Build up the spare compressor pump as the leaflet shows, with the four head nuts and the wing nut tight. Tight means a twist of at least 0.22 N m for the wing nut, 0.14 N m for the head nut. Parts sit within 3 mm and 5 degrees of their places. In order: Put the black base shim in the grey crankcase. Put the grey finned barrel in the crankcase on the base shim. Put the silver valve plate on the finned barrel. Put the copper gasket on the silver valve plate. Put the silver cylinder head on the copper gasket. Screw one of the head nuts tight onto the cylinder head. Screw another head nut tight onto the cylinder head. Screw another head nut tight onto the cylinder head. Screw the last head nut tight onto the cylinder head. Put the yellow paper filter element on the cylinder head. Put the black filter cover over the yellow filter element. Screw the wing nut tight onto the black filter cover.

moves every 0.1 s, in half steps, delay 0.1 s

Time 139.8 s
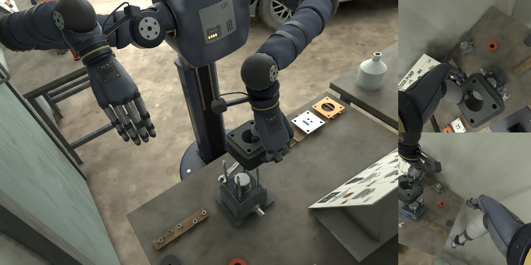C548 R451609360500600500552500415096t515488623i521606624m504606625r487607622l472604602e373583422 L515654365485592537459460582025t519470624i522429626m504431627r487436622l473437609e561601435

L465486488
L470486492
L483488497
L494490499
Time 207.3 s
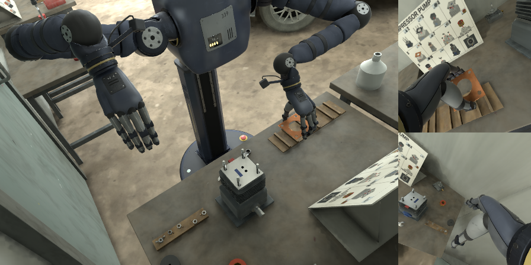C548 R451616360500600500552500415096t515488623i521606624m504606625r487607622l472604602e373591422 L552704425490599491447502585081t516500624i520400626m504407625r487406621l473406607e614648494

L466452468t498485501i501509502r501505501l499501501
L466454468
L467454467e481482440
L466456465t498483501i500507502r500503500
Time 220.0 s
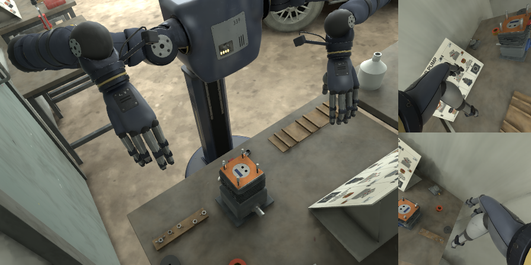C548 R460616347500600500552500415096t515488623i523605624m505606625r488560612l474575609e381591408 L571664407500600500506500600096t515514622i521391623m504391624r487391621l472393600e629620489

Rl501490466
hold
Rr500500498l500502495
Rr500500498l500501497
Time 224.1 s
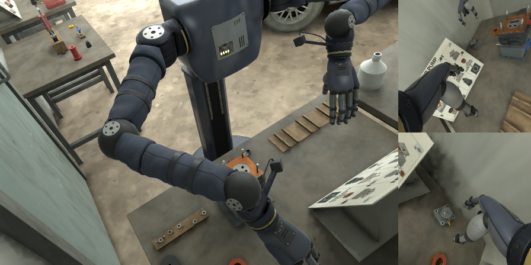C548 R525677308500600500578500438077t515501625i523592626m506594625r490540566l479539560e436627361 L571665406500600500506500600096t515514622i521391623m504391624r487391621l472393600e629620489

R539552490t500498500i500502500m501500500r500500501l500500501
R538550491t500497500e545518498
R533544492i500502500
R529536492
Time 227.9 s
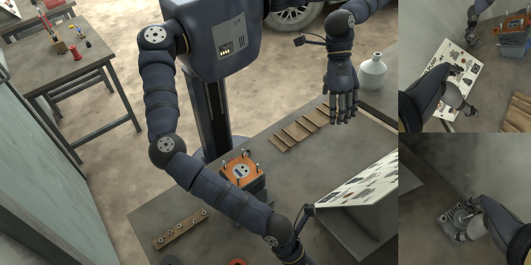C548 R538716302500600501566501425065t515506625i523586626m507585625r490540567l479539560e459644363 L571665407500600500506500600096t515514622i521391623m504391624r487391621l472393600e629620489

Rt500503500i500496500m500495500
Rt500503500i500496500m500495500
Rt500503500i500496500m500495500
Rt500504500i500496500m500495500
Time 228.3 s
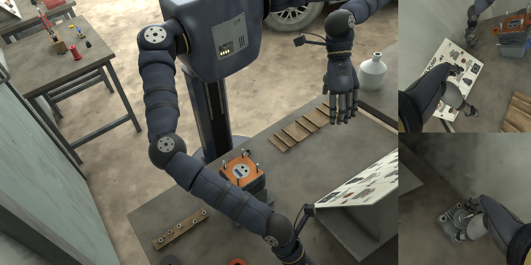C548 R538716302500600501566501425056t515509625i523581626m507579625r490540567l479539560e459644363 L571665407500600500506500600096t515514622i521391623m504391624r487391621l472393600e629620489

Rt500504500i500495500m500495500
Rt500504500i500495500m500498500
Rt500504500i500499500m500501500
Rt500500499m500501500
Rt500510499i500494499m499493498r500500498l500500499
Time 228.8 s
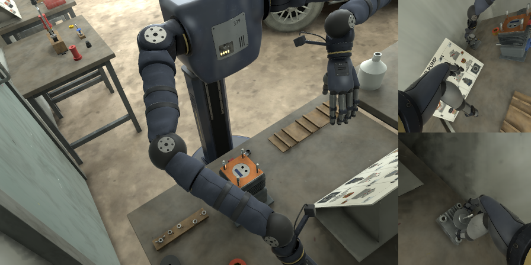C548 R538717302500600501566501425048t515514625i524578626m507576626r490540567l479539560e459644363 L571665406500600500506500600096t515514622i521391623m504391624r487391621l472393600e629620489

Rt501520497i499488498m499488497r500500497l500500497
Rt502528494i499484497m499485496r500500497l501500497
Ri498485497m500489496r500500497l501501497
Rt503527493i498481496m500490497r500500497
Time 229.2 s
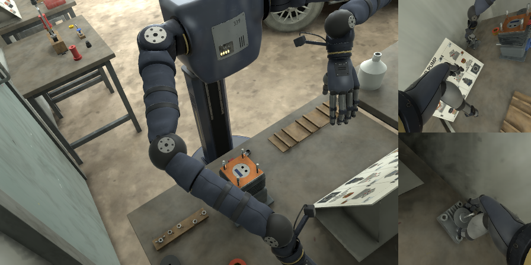C548 R538717302500600501566501425035t515520624i524575625m505567623r490540563l479540557e459645363 L571665406500600500506500600096t515514622i521391623m504391624r487391621l472393600e629620489

Rr500500497l500500498
R500494500i498481496m500494500r500500497l500500498
Rl500500498
Rr500501497l500501498
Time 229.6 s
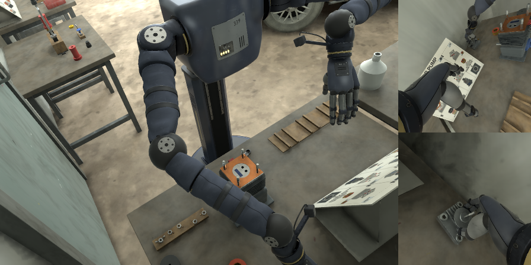C548 R538717302500600501566501425032t515521624i524573625m506564623r490540560l479540554e459645363 L571665406500600500506500600096t515514622i521391623m504391624r487391621l472393600e629620489

hold
Rm500496499r500501498l500501498
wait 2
R501492502m500496500r500501499l500500499
hold
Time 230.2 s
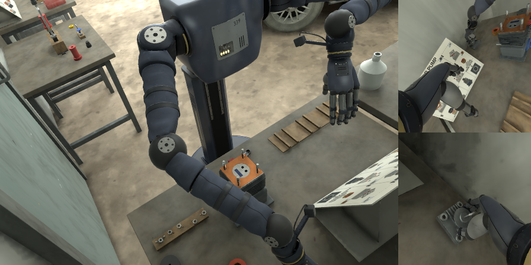C548 R538717302500600501566501425032t515521624i524573625m506564623r490541557l478542552e459645363 L571665406500600500506500600096t515514622i521391623m504391624r487391621l472393600e629620489

R498492501
R498494501r499501499
hold
hold
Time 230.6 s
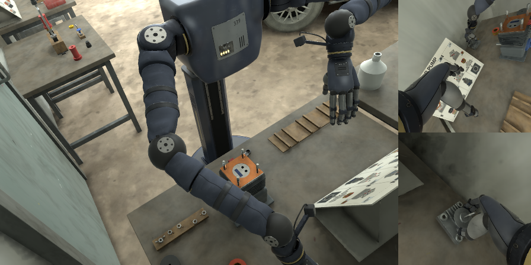C548 R538716302500600501566501425032t514521624i524573625m506564623r490542556l478541551e459644363 L571665406500600500506500600096t515514622i521391623m504391624r487391621l472393600e629620489

R500492500
R500488500
R501484502
R501484502
R501484502t504526493m501497501
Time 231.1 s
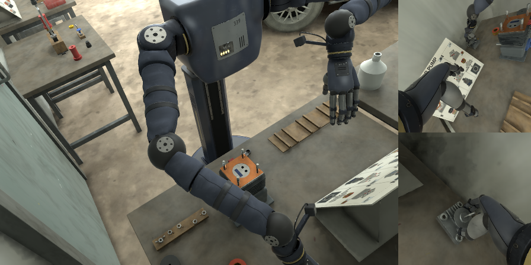C548 R538715302500600501566501425032t514521624i524573625m506564623r490543556l478542551e458644363 L571665406500600500506500600096t515514622i521391623m504391624r487391621l472393600e629620489

R498480501
hold
hold
hold
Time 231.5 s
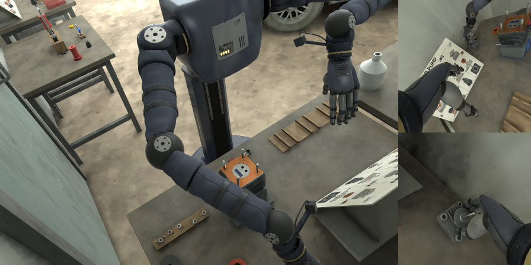C548 R538712302500600501566501425032t515521624i524573625m506564623r490543556l478542551e458642363 L571665406500600500506500600096t515514622i521391623m504391624r487391621l472393600e629620489

hold
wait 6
R499498503
hold
R500496500
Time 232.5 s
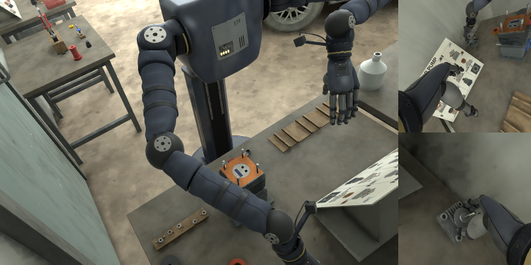C548 R538713302500600501566501425032t515521624i524573625m506564623r490543556l478542551e458643363 L571665406500600500506500600096t515514622i521391623m504391624r487391621l472393600e629620489

Rm500498501
hold
R499488503
R499480506
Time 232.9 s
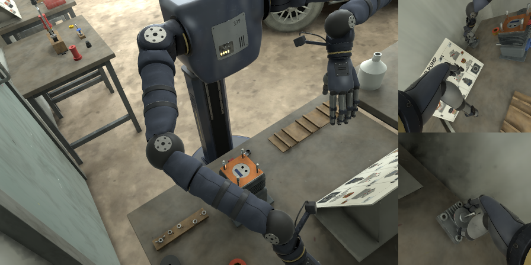C548 R538713302500600501566501425032t515521624i524573625m506564623r490543556l478542551e458643363 L571665406500600500506500600096t515514622i521391623m504391624r487391621l472393600e629620489

R497466507
R496454508
R497444509
R496438512500502500500t505527492i497481495m500499501
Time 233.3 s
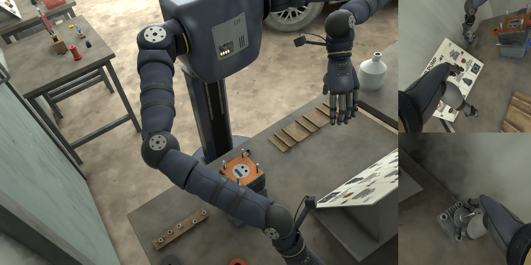C548 R538707303500600500566500425032t515521624i524573625m506564623r490543556l478542551e455640362 L571665406500600500506500600096t515514622i521391623m504391624r487391621l472393600e629620489

R493436515499504498500e475466493
R488436518499506498500
R487438524500508500500
R485438527500508500500
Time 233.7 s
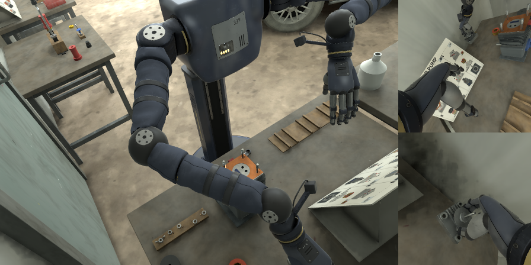C548 R536694306501600500564499423032t516521624i523573625m506564623r490543556l478542551e449633360 L571665406500600500506500600096t515514622i521391623m504391624r487391621l472393600e629619489

R485436527500508500500
R482436527500510500500
R483436529501510502500
R486436529501510502500t502526493e478468500
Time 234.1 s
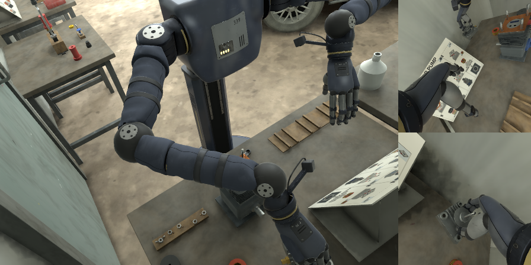C548 R533681311501600499559499419032t516521624i523573625m506564623r490543556l478542551e442628360 L571665406500600500506500600096t515514622i521391623m504391624r487391621l472393600e629620489

R488440532500510500500
R484448533500514500500
R481454535500520500500
R477460538500524500500
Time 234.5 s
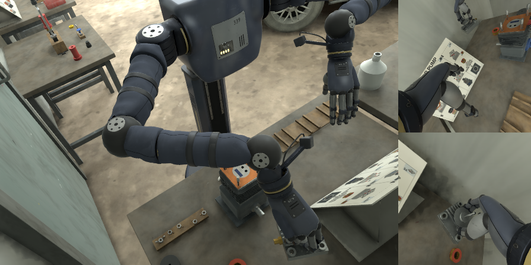C548 R530669318500600499551499414032t516521624i523573625m506564623r490543556l478542551e438623360 L571665406500600500506500600096t515514622i521391623m504391624r487391621l472393600e629620489

R477468540500528500500
R478474545501530502500e494482499
R478474545501530502500
R478474545500530500500t502526492m501500502
